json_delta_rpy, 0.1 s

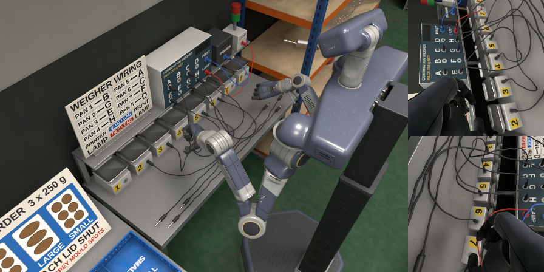R 457 -274 103, 61 -37 -70, 53 85 0, 13, tips 18 27 107, 18 67 108, 6 44 74, -10 40 66, -21 39 59. L 451 280 247, 62 35 -71, -49 87 0, 13, tips 18 -27 106, 17 -67 108, 6 -44 74, -10 -40 66, -22 -39 60. Base. Camera -145 917 1236, 42 -53 -74, -79 -62 -1

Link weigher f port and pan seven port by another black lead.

{"right": {"position": {"x": -3.3, "y": -4.0, "z": -0.8}, "rotation": {"roll": 0.0, "pitch": 0.0, "yaw": -1.6}}, "left": {"position": {"x": -4.9, "y": 14.8, "z": -14.9}, "rotation": {"roll": -0.2, "pitch": 0.1, "yaw": 1.8}}}
